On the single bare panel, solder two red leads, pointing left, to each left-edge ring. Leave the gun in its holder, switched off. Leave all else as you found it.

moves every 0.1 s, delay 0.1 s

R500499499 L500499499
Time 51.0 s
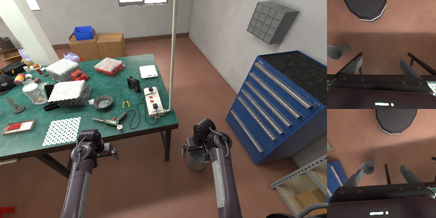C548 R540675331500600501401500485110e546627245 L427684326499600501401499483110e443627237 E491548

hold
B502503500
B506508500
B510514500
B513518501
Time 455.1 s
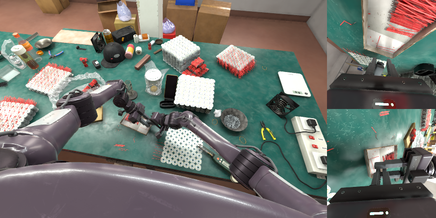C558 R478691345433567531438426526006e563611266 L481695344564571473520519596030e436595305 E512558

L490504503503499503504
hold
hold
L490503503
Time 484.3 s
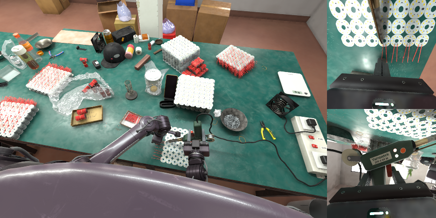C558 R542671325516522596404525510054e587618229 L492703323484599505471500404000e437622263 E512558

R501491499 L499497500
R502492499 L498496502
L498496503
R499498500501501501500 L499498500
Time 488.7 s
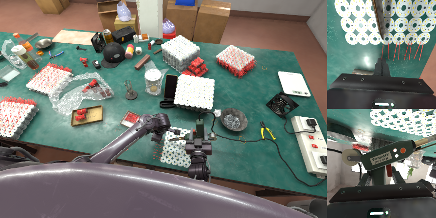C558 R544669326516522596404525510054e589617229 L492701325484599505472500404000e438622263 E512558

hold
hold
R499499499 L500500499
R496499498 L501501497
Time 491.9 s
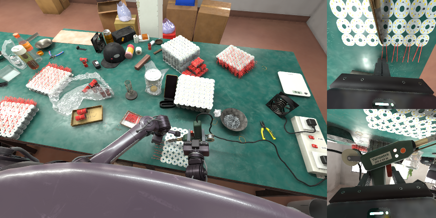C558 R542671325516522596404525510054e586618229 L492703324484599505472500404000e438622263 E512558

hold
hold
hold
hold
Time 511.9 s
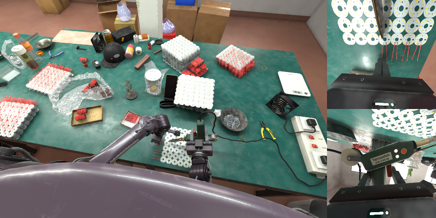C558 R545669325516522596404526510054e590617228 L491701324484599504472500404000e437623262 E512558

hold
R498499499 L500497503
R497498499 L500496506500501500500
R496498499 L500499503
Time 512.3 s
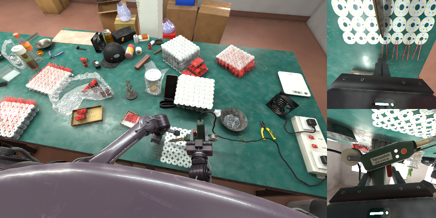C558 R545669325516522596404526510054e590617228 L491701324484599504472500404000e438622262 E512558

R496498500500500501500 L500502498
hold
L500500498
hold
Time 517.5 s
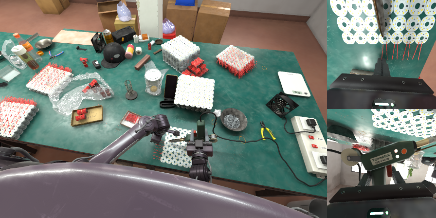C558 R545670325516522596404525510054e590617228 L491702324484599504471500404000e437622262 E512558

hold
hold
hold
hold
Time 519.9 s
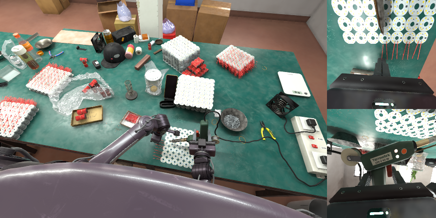C558 R550671325520531593403520514054e593615227 L491701324484599505471500404000e438623262 E512558

R523507494489509508500
R521507494488509508500e515491498
R520508492488509509500e516490498
R520508490489509509500
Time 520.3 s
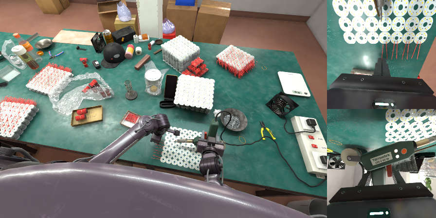C558 R562676322527552581404509526054e601610224 L491700324484599504471500404000e437623261 E512558

R519509488489509509500
R517510487488509509500
R516510487488509509500
R515510486489509509500
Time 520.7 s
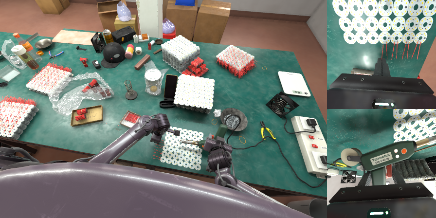C558 R570680318529568568407502538054e605607221 L491700324484599504471500404000e437623261 E512558

R514510486489509509500
R513510485489509510500
R513511485488508510500e492503482
R513512485488508509500
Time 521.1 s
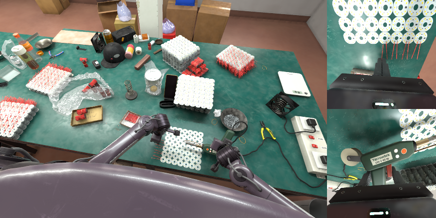C558 R577686312526582551414496551054e606605213 L491700324484599504471500404000e437623261 E512558

R512513484488509509500
R510513482488509509500
R510512482488509509500
R510511484488509509500
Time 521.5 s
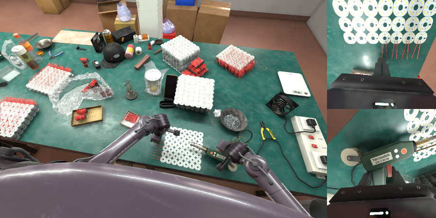C558 R582692305519593531422495563054e597610207 L491700324484599504471500404000e437623261 E512558

R509511483488509509500
R507510482488509509500
R506509481488509509500
R504510482489508509500e475512520
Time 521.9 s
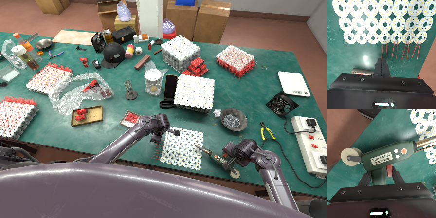C558 R588699296506599509434497575054e578620210 L491700324484599504471500404000e437623261 E512558

R501511488493505506500
R500511495
R500509499
R500507500500500500515
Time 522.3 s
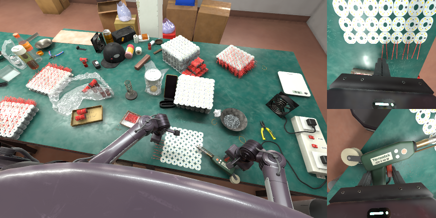C558 R588704292500600500439499579054e576621213 L491700324484599504471500404000e437623261 E512558

R500506500500500500513
hold
hold
R501503497
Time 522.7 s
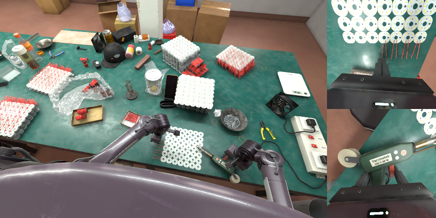C558 R589705293500600501439499579069e578621214 L491700324484599505471500404000e438623262 E512558

hold
hold
hold
R500501498500500500465
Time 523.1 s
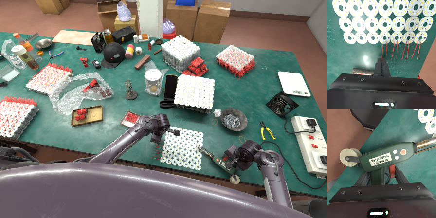C558 R589705293500600500439500579068e577621213 L491700324484599504471500404000e438623262 E512558

hold
hold
R499501499
hold
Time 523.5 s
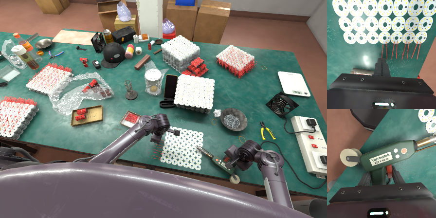C558 R589705292500600500439500580054e577621213 L491700324484599505471500404000e437623262 E512558

hold
hold
hold
R499501499500500500515
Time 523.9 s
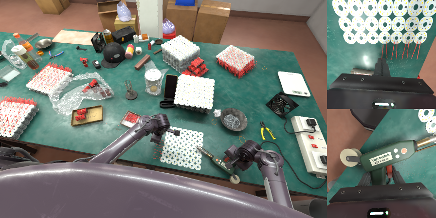C558 R589705293500600500439500580054e577621213 L491700324484599505471500404000e437623262 E512558

R499501499500500500513
hold
hold
hold
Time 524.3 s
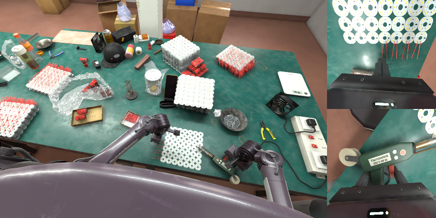C558 R589705293500600500439500580067e577621213 L491700324484599504471500404000e438623262 E512558

hold
hold
hold
R500501498500500500466
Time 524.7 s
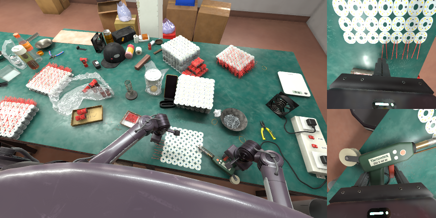C558 R589705293500600500439500580067e577621213 L491700324484599505471500404000e438623262 E512558

hold
hold
hold
hold
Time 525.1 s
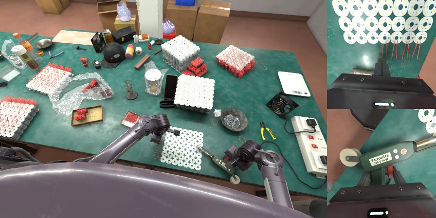C558 R589705292500600500440500580055e577621213 L491700324484599505471500404000e438623262 E512558

hold
hold
hold
hold
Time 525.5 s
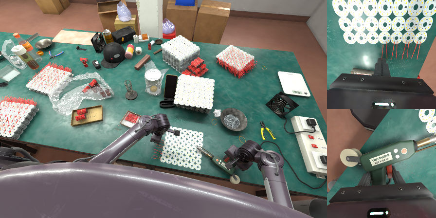C558 R589705292500600500440500580054e577621213 L491700324484599505471500404000e437623262 E512558

hold
hold
R498501500500500500514
R498501500500500500513
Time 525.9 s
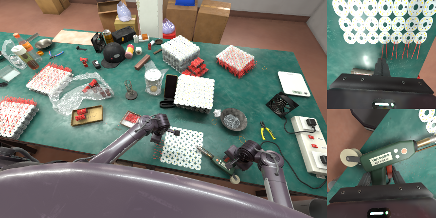C558 R589705292500600500440500580054e577621213 L491700324484599505471500404000e437623262 E512558

hold
hold
R500501498500500500500
hold
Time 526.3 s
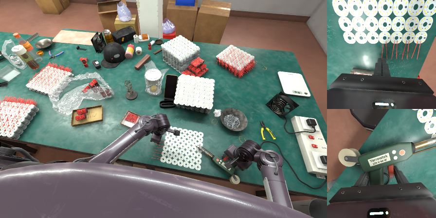C558 R589705293500600500440500580067e577621213 L491700324484599504471500404000e438623261 E512558

hold
hold
hold
hold
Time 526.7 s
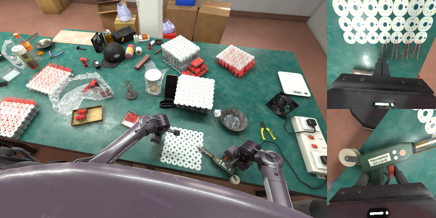C558 R588705293500600501439499580066e577621213 L491700324484599505471500404000e438623261 E512558

R500501498500500500460
R501501498500500500460
R501501498500500500460
hold
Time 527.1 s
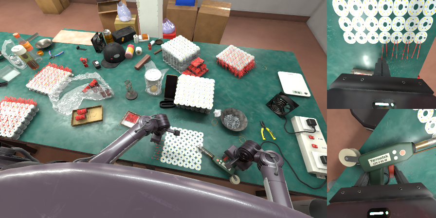C558 R589705293500600501439500579066e577621213 L491700324484599504471500404000e438623261 E512558

R499501499500500500490
R499501499500500500490
R499501499500500500490
hold
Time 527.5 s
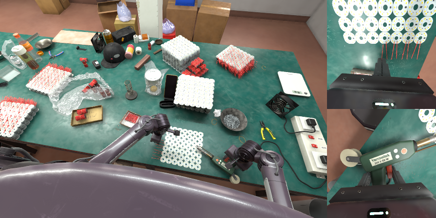C558 R589705292500600500440500580054e577621213 L491700324484599504471500404000e437623262 E512558

hold
hold
hold
hold
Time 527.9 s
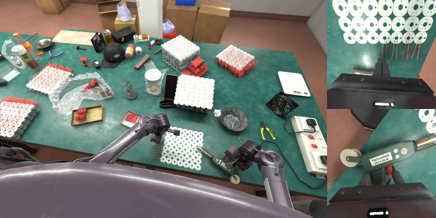C558 R589705292500600500440500580054e577621213 L491700324484599505471500404000e437623262 E512558

R498498500
R498495500
R499489500
R499484501501499500500
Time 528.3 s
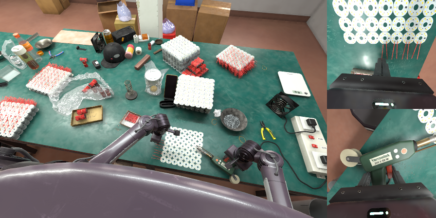C558 R588705292500600500440500580054e576621213 L491700324484599504471500404000e437623261 E512558

R496484507505496496500
R495486515510493492500
R494487517512491491500
R493487517512490491500
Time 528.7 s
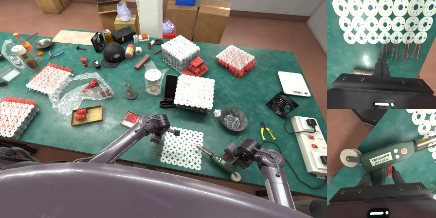C558 R588699296506599508435498576054e580619209 L491700324484599504471500404000e437623261 E512558

R491486516512491491500
R490485516512491491500
R489485516512490491500
R488484517512491491500
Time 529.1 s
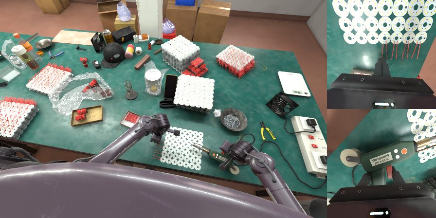C558 R584693304517595528424495565054e595612206 L491700324484599504471500404000e437623261 E512558

R487485516512491490500
R486485515512491490500
R486485513512491491500
R485484513512491491500
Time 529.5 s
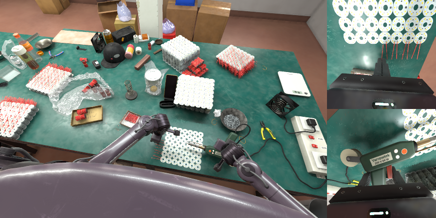C558 R578687311525585547415496552054e606605213 L491700324484599504471500404000e437623261 E512558

R485484512512491490500
R485484510512491490500
R483484510512491491500
R481484510512492491500
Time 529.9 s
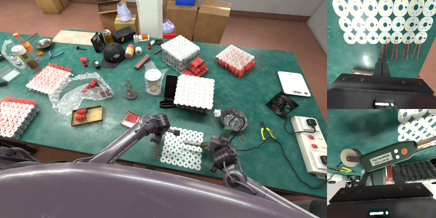C558 R572680317528570565408501539054e608604221 L491700324484599505471500404000e437623261 E512558

R480485509512492490500e488510514
R480486508512491490500
R480487508512491491500
R478487507512491491500
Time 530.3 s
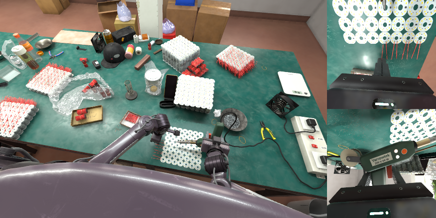C558 R564674321527553580404509526054e603608226 L491700324484599504471500404000e437623261 E512558

R477487505512491490500
R477488503512491491500
R477489501512491491500
R478490500511492491500
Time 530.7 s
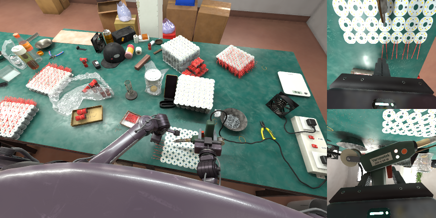C558 R554668324521533592403518515054e597612228 L491700324484599504471500404000e437623261 E512558

R486494500507495495500
R495497499
R499499499
R500499499500500499500
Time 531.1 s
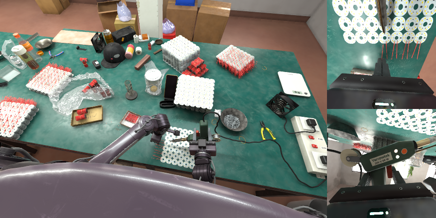C558 R548666324516522596404525510054e594614229 L491700324484599504471500404000e438623261 E512558

hold
hold
hold
hold
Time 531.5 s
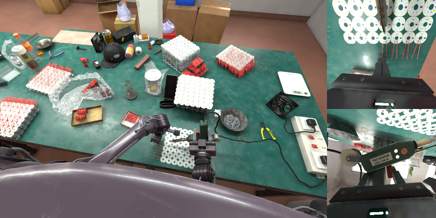C558 R548666324516522596404525510054e594615229 L491700324484599504471500404000e437623261 E512558

hold
hold
hold
hold
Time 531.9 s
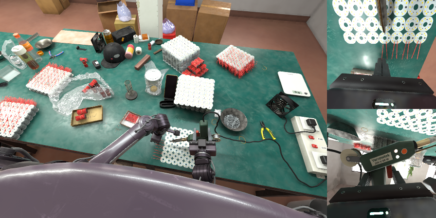C558 R548666324516522596404525510054e594615229 L491700324484599504471500404000e437623261 E512558

R496503499e495504497
R492506500500500499500e490506496
R491507500e488506496
R492506500e489505496
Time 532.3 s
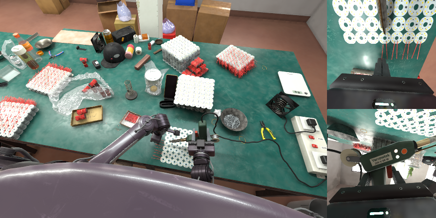C558 R545668325516522596404526510054e590617228 L491700324484599504471500404000e437623261 E512558

R496503499
R498500499
hold
hold
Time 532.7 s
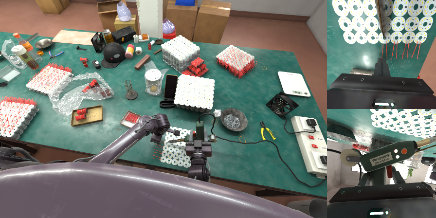C558 R544670325516522596404526510054e589617227 L491700324484599504471500404000e438623261 E512558

L499499502501499500500
L499500504
L500501501
L502502497
